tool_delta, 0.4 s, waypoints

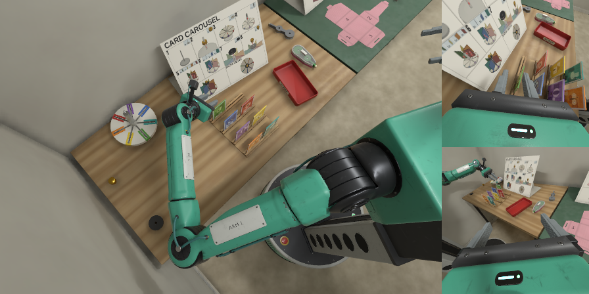R 710 730 613, -94 35 5, 7 5 100, 110. L -40 851 475, 45 63 63, 81 1 -59, 32. Base. Camera 1767, 0 95 32, 100 0 0

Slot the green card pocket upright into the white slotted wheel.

R500500500500500500500 L499522533486499511500 B500500500
